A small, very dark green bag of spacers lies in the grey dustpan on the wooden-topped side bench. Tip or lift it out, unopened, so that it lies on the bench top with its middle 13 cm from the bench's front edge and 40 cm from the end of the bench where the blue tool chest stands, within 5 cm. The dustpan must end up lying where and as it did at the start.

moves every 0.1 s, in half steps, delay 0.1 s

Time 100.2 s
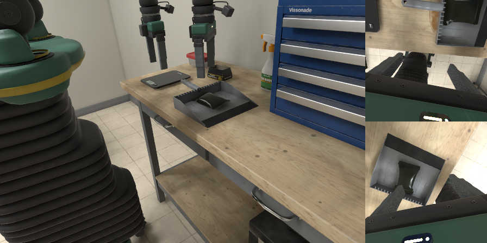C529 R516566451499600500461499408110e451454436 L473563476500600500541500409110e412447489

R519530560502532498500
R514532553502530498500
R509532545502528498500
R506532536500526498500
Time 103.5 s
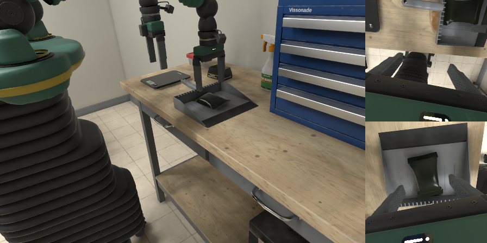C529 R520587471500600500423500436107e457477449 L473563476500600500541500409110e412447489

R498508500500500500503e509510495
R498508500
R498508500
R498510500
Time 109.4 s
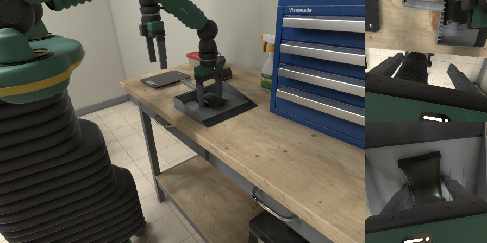C529 R520604471500600500423499436082e462488449 L473563476500600500541500409110e412446489

R498498500500500500497
hold
R496496500500500498497
hold
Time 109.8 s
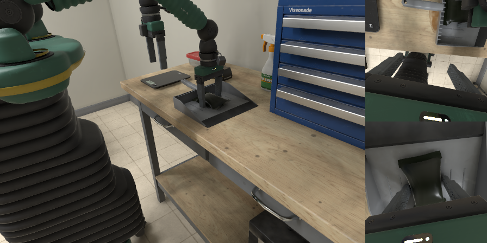C529 R520604471500600500423499436076e462488449 L473563476500600500541500409110e412446489

R498496500500500500497
hold
R498498500500500500497
hold
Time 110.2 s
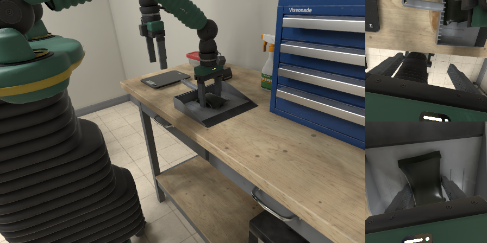C529 R520604471500600499423499436070e462488449 L473563476500600500541500409110e412446489

R496496498500500500497
hold
R498496500500500500497
hold
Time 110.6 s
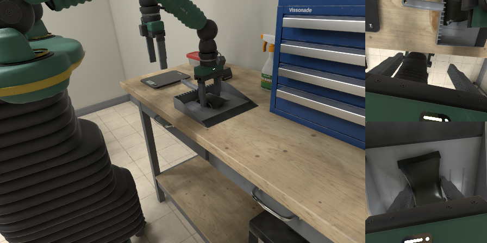C529 R520604471500600500423499436064e462488449 L473563476500600500541500409110e412446489

R498496500500500500497
hold
R496496500500500500497
hold
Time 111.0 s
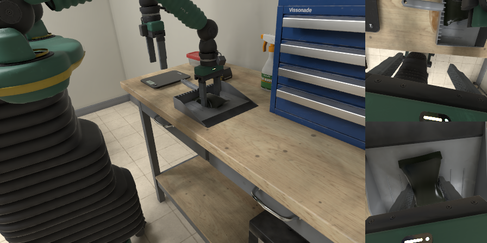C529 R520604471500600499423499436058e462488449 L473563476500600500541500409110e412446489

R498498500500500498497
hold
R498496500500500500497
hold
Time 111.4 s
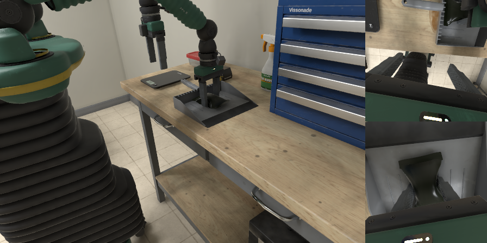C529 R520604471500600499423500436053e461488449 L473563476500600500541500409110e412446489

R498498498500500500497
hold
R496498500500500500497
R496496500
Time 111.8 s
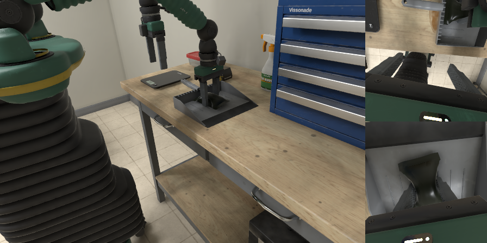C529 R520604471500600499423500436047e462488449 L473563476500600500541500409110e412446489

R496496500500500500497
hold
R498498500500500500497
hold
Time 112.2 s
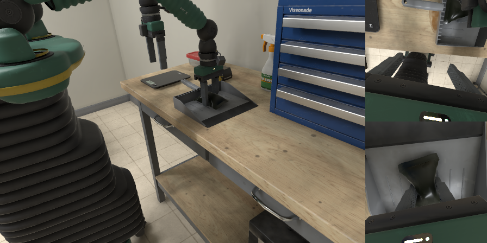C529 R519604471500600499423500436041e462487449 L473563476500600500541500409110e412446489

R498498500500500500497
hold
R498498500500500500497
hold
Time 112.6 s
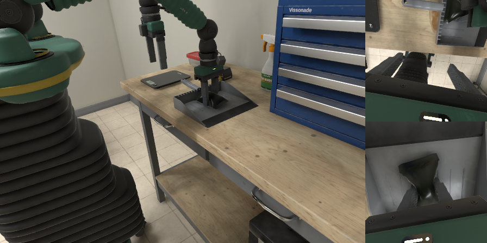C529 R520604471500600499423499436036e462488449 L473563476500600500541500409110e412446489

R498498498500500500497
hold
R498498500500500500497
hold
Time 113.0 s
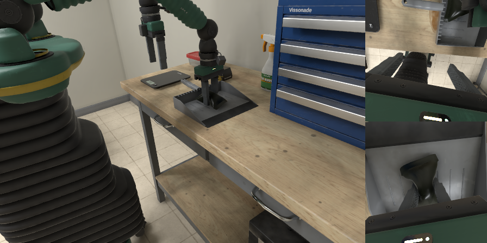C529 R520604471500600500423499436032e462488449 L473563476500600500541500409110e412446489

R498500500500500498497
hold
R496500500500500500497
hold
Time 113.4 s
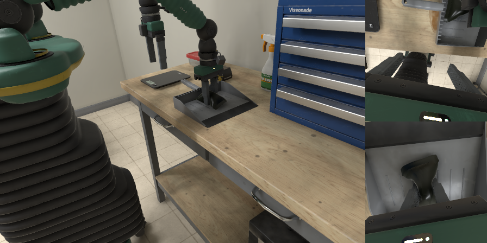C529 R520604471500600499423500436029e461487449 L473563476500600500541500409110e412446489

R498500498500500500497
hold
R498500500500500500497
hold
R496502500500500500497
hold
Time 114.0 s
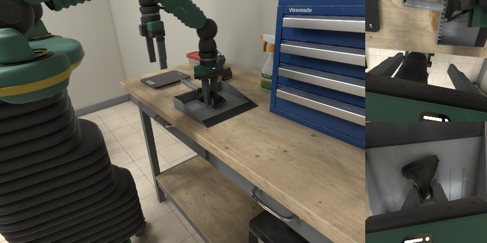C529 R520604471500600500423500436028e461487449 L473563476500600500541500409110e412446489

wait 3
R498502498
hold
R498498498
R498496498
R498490498500500500497
R498482496
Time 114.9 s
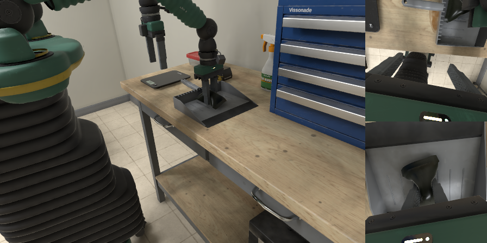C529 R520603471500600500423500436028e461487449 L473563476500600500541500409110e412446489

R499474494500500500497
R501470494500500500497
R501466492
R500464486500500500497
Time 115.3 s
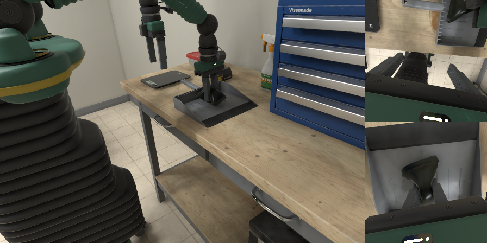C529 R520598470500600500423500436027e461482448 L473563476500600500541500409110e412446489

R502464482
R503466477
R505468473
R506470469
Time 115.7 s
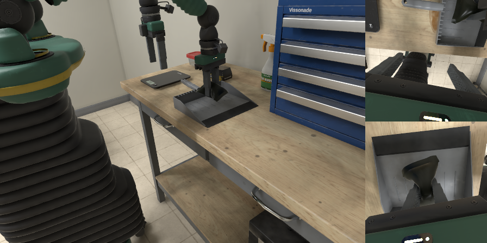C529 R521592467500600500423500436027e460478446 L473563476500600500541500409110e412446489

R508476463
R511478458
R508480453
R508482451
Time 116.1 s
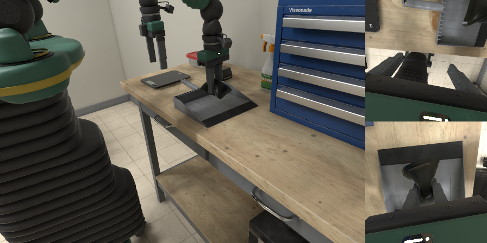C529 R524587458500600500423500436027e461473440 L473563476500600500541500409110e412446489

R510484448
R510488446
R512492448
R512494450
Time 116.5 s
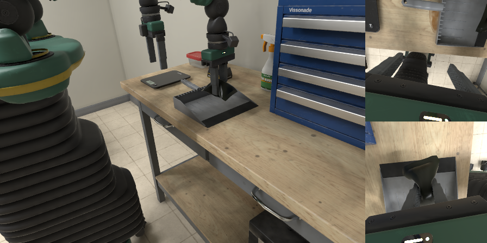C529 R527585447500600500423500436027e463471435 L473563476500600500541500409110e412446489

R511496456498500500497
R508496465
R505496473500500500500
R500496484
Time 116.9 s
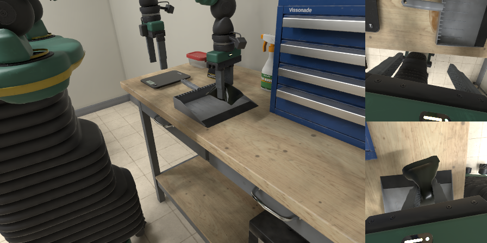C529 R529585439500600499423500436027e465471432 L473563476500600500541500409110e412446489

R499496492
R498496498
hold
hold
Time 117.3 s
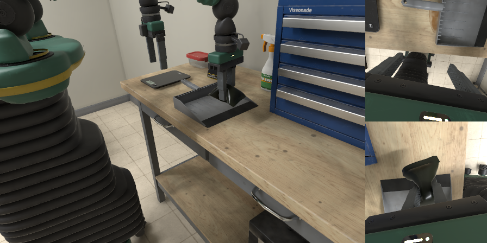C529 R530585437500600500423500436027e466471430 L473563476500600500541500409110e412446489

hold
hold
R496496502
hold
hold
hold
hold
hold
hold
hold
hold
hold
hold
hold
hold
hold
hold
hold
hold
hold
R496496500500500500497
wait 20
B500497500
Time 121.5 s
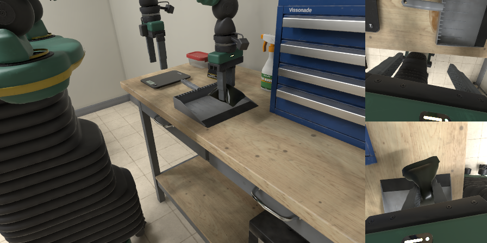C529 R530585437500600500423500436026e466471430 L473563476500600500541500409110e412446489

B502488500
B503476500
B505464500
B506454500
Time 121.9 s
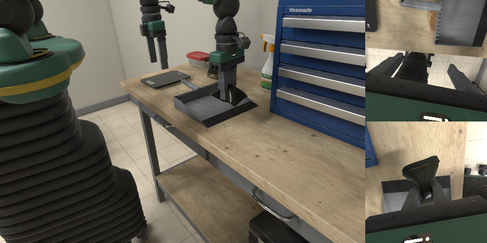C529 R532584433500600499423500436026e471471422 L476563473500600499541499409110e418446481

B507445500
B508440500
B509438499
R498496502500500500497 B508439499
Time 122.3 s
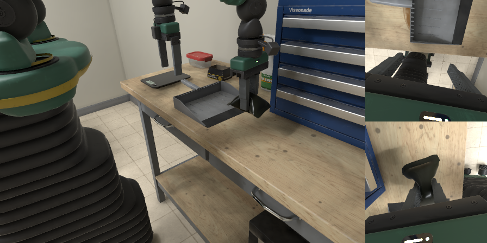C529 R545585412500600500423500436026e481471405 L488563452500600500541500409110e428447464

B507442500
B507448500
B506456500
R493494507 B505466500
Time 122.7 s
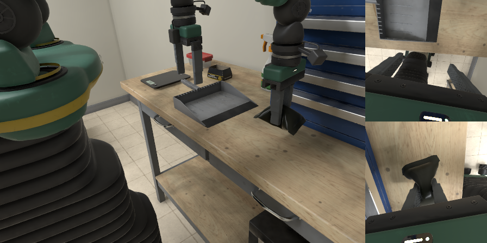C529 R559585390500600500423500436026e494471384 L502563429499600500541501409110e441446443

B503478499
B501490499
hold
hold
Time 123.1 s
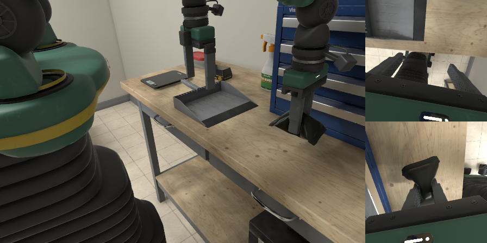C529 R564585380500600500423500436026e499471376 L508563420499600501541501409110e446446434

hold
hold
hold
hold
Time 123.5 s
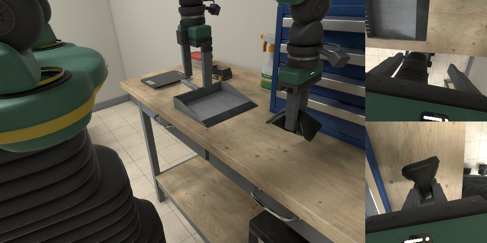C529 R563584382500600499423500436026e499471375 L507563422500600500541500409110e446446434

hold
hold
hold
hold
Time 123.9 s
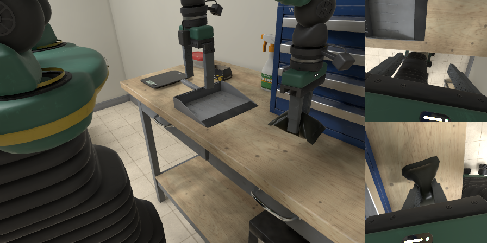C529 R564585381500600500423500436026e500471375 L508563421500600500541500409110e447446434

hold
hold
hold
hold
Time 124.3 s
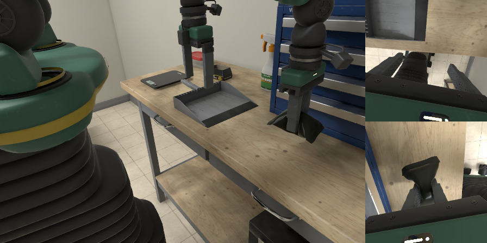C529 R564585381500600500423500436026e499471375 L507563421500600500541500409110e446446434

hold
hold
hold
hold
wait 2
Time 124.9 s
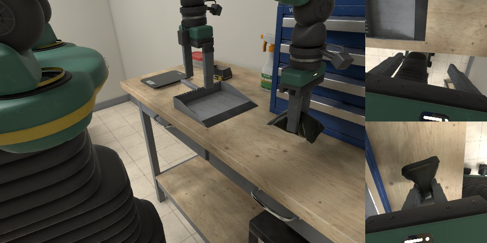C529 R564585381500600500423500436026e499471375 L507563421500600500541500409110e446446434

hold
hold
R498496500500500500497
hold
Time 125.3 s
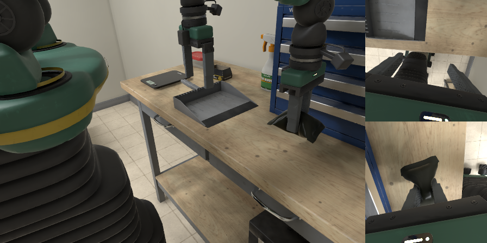C529 R564585381500600500423500436026e500471375 L507563421500600500541500409110e446446434

R496496500500500500497
hold
hold
R496496500500500500497
hold
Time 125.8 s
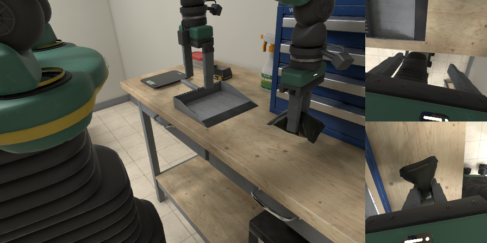C529 R564585381500600500423500437025e499471375 L507563421500600500541500409110e446446434

hold
hold
hold
hold
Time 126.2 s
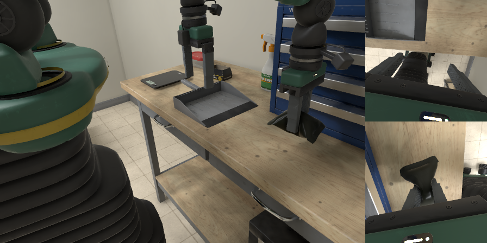C529 R564585381500600500423500437026e500471375 L507563421500600500541500409110e446446434

hold
hold
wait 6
R498498500
R500502500
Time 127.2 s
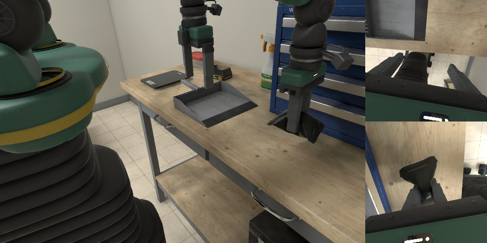C529 R564585381500600500423500436026e500471375 L507563421500600500541500409110e446446434

R500506500
R500508500
R500508500
R498506500
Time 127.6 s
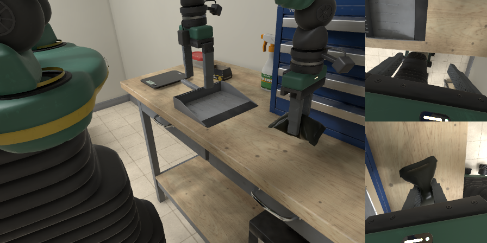C529 R564587381499600500423500436026e500473375 L507563421500600500541500409110e446446434

R498506502
R498506502
R500508500
R500508500
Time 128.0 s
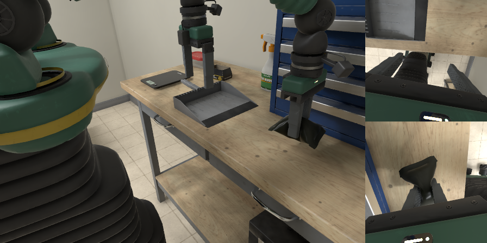C529 R565589381500600500423500436025e501474375 L507563421500600500541500409110e446446434

R500508498
R500508498
R500508498
R500508500
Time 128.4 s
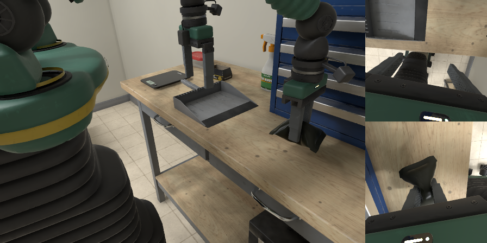C529 R565592381499600500423500436025e502476375 L507563421500600500541500409110e446446434

R500508500
R500508500
R500506498500500498500
R502506498
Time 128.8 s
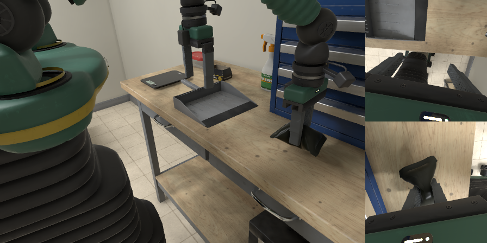C529 R566594380499600500423500436025e503479375 L507563421500600500541500409110e446446434

R500506498
R500508500
R500508500
R500508500
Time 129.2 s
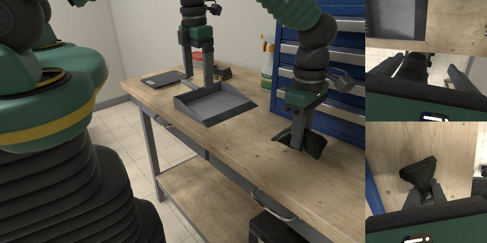C529 R567596380500600500423500436025e504480374 L507563421500600500541500409110e446446434

R498508500
R498508500
R498508502
R498508502
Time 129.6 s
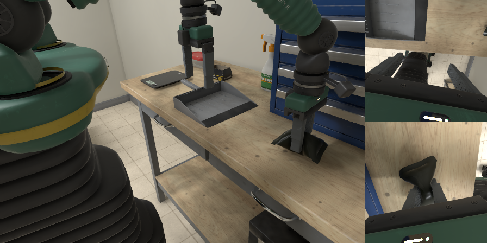C529 R567599380500600500423500436025e504482374 L507563421500600500541500409110e446446434

R496508502
R496508500
R498506500
R498504500
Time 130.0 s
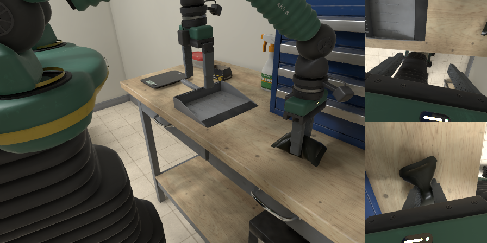C529 R567601380500600500423500436025e505484374 L507563421500600500541500409110e446446434

R498504500
R498504498
R498502498
R498502500
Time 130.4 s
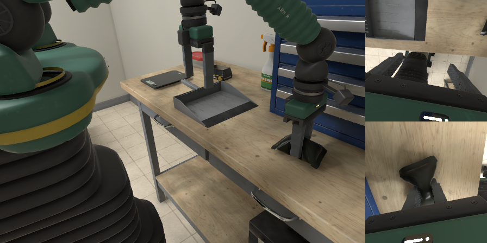C529 R567603380500600500423500436025e505486374 L507563421500600500541500409110e446446434

R498504500
R498504500
R498494500
R496494500
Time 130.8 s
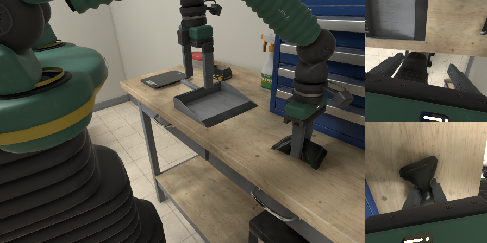C529 R567603380500600500423500436026e505486374 L507563421500600500541500409110e446446434

hold
hold
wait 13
R498498500500500500518
hold
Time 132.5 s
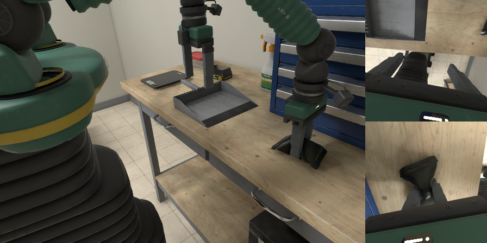C529 R567603380500600500423500436029e505486374 L507563421500600500541500409110e446446434

hold
hold
R496496500500500500522
hold
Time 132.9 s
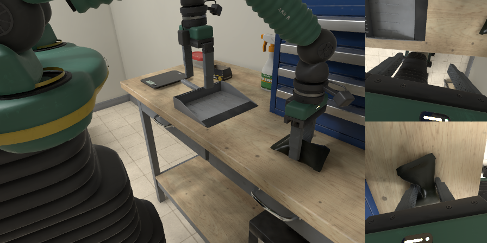C529 R567603380500600500423500436051e505486374 L507563421500600500541500409110e446446434

hold
hold
R498496500500500500522
hold
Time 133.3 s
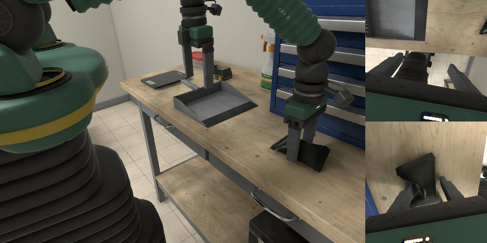C529 R567603380500600500423500436073e505486374 L507563421500600500541500409110e446446434

hold
hold
R496496500500500500517
hold
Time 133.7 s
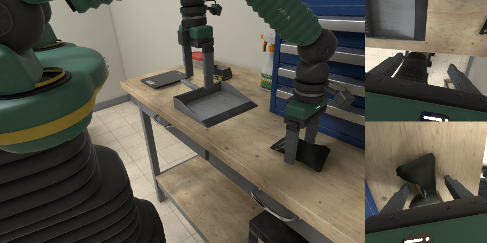C529 R567603379500600500423500436095e506486374 L507563421500600500541500409110e446446434

hold
hold
hold
R498496502
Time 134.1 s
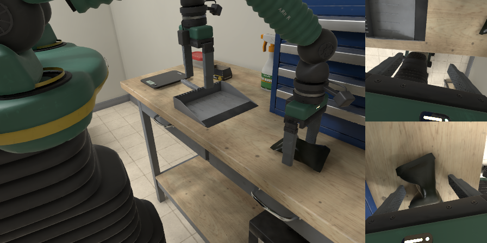C529 R567603379500600500423500436105e506486374 L507563421500600500541500409110e446446434

R498492502
R498488502
R496480500
R496464500
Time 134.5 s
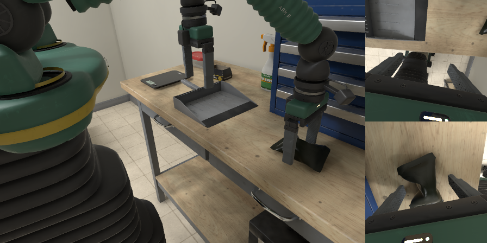C529 R567602380500600500423500436105e505485374 L507563421500600500541500409110e446446434

R496450500500500498504
R492444501
R490440501
R488436499
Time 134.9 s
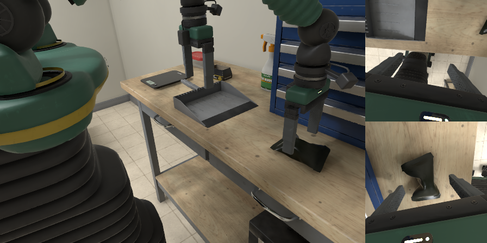C529 R566591380501600500423501436109e502476374 L507563421500600500541500409110e446446434

R486434500498500502500
R482432500
R478432501
R472436499
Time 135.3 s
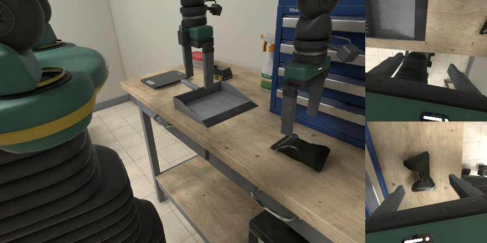C529 R564579379500600500423500436109e499469374 L507563421500600500541500409110e446446434

R466442500
R462448499
R457454497
R451462498
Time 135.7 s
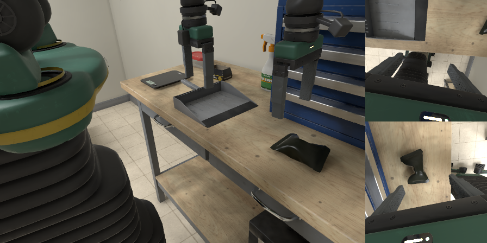C529 R556567379500600500423500436109e490456373 L507563421500600500541500409110e446446434

R452468500
R456474499
R464478500
R472486499
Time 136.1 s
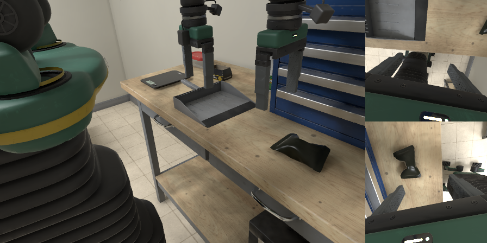C529 R548562378500600500423500436109e485449372 L507563421500600500541500409110e447446434

R480492500
hold
hold
hold
